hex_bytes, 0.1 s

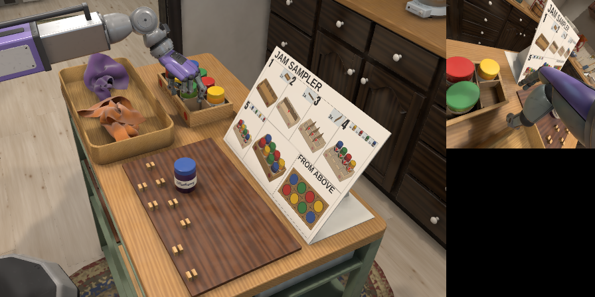R -86 653 1049, 0 100 1, 93 0 -37, 66, tips 15 7 122, 23 89 123, 6 88 123, -8 31 77, -18 32 69. Base. Camera 769, 1 63 78, 100 -2 0

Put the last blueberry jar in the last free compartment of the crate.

6F28807FB800800800488800800800800800800800800800800800800800800800800800800
